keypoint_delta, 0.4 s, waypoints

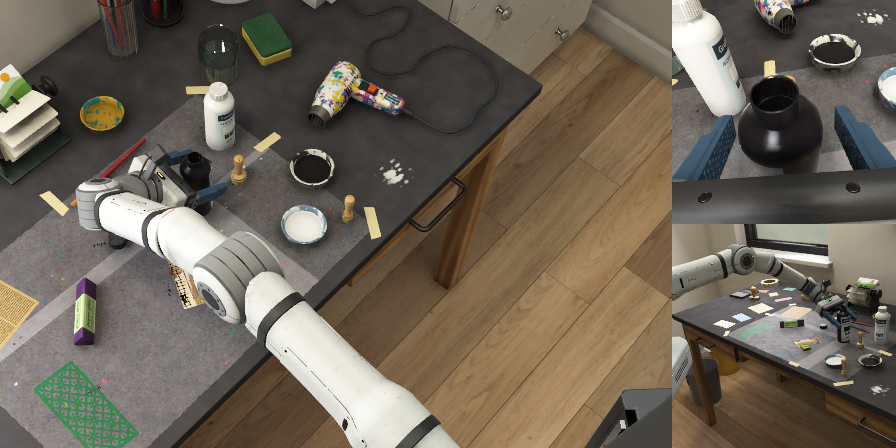R -124 1566 1083, 64 46 61, 69 1 -73, 80. Camera 2415, 5 84 53, 100 -6 0

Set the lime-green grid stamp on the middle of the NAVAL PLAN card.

R491490492496507497496507497
